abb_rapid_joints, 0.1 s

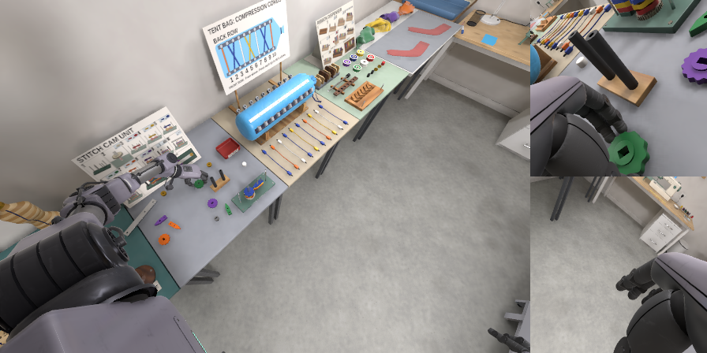R joints -8 58 125 41 -69 32, 455 -425 329, 0 0 -100, 100 0 0, 96, tips 15 -12 123, 26 105 124, 5 106 125, -16 106 122, -40 102 103. L joints -15 50 61 104 -41 -79, 278 596 15, 0 0 -100, -92 40 0, 43, tips 15 -17 124, 23 -76 125, 5 -74 125, -12 -41 58, -27 -38 54. Torso joints 802. Base. Head 45 62. Camera 205 46 916, 33 33 -88, 71 -71 0
T_ROB_R: MoveAbsJ [-7.7,58.5,125.0,40.6,-68.7,31.6], vmax, fine, tool0;
T_ROB_R: g_MoveTo 96.0;
T_ROB_R: Set_thumb [15.0,-12.0,123.1];
T_ROB_R: Set_index [25.9,105.4,124.4];
T_ROB_R: Set_middle [5.0,106.2,125.3];
T_ROB_R: Set_ring [-16.1,106.2,121.7];
T_ROB_R: Set_little [-39.7,102.0,103.2];
T_ROB_L: MoveAbsJ [-15.1,49.9,61.1,104.5,-41.1,-78.8], vmax, fine, tool0;
T_ROB_L: g_MoveTo 42.9;
T_ROB_L: Set_thumb [15.1,-17.0,124.4];
T_ROB_L: Set_index [23.1,-75.6,125.2];
T_ROB_L: Set_middle [5.0,-74.3,125.2];
T_ROB_L: Set_ring [-11.6,-41.0,57.9];
T_ROB_L: Set_little [-27.3,-38.4,53.5];
Set_torso [801.6];
Set_base [0.0,0.0,0.0];
Set_head [45.0,62.1];

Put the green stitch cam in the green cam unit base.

T_ROB_R: MoveAbsJ [-7.7,58.4,125.0,40.5,-68.7,31.6], vmax, fine, tool0;
T_ROB_L: MoveAbsJ [-16.5,51.0,63.1,105.0,-40.3,-77.5], vmax, fine, tool0;
T_ROB_L: g_MoveTo 28.2;
T_ROB_L: Set_thumb [16.1,-29.6,122.5];
T_ROB_L: Set_index [22.1,-69.0,124.4];
T_ROB_L: Set_middle [5.0,-68.8,124.0];
T_ROB_L: Set_ring [-11.5,-41.4,57.2];
T_ROB_L: Set_little [-27.2,-38.8,52.9];
Set_base [0.2,0.0,0.0];
Set_head [45.2,61.9];
